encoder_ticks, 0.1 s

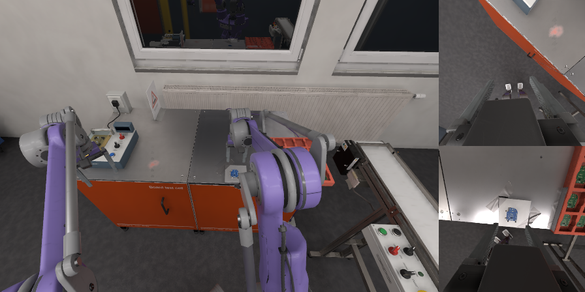R joints 37 19 112 5 83 8, 368 -480 127, 0 0 -100, -70 -71 0, 60. L joints -17 41 75 -3 81 17, 587 -10 227, 0 0 -100, 0 -100 0, 80. Torso joints 255. Camera 18 -54 791, 51 -47 -73, -68 -73 0
2468,2261,3323,2109,2987,2134,60,1852,2513,2905,2017,2972,2246,80,255

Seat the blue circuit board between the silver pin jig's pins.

done
